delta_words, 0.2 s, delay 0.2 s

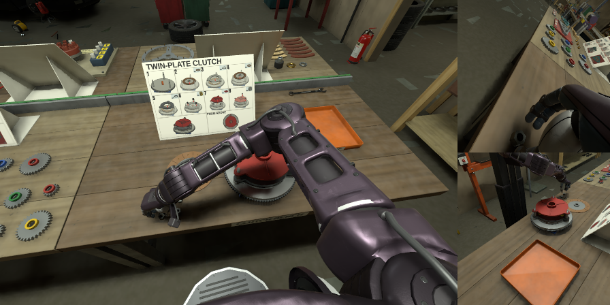R -209 556 201, 0 100 0, -100 0 6, 30, tips 13 18 104, 20 60 105, 5 60 105, -8 34 56, -18 33 50. Base. Head -13 52. Camera 1447, 0 79 62, 100 0 0

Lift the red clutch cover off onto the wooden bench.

R right 26 up 73 away 19 cw 5 open 1t500500500i500500500m500500500r500500500l500500500 B500500500
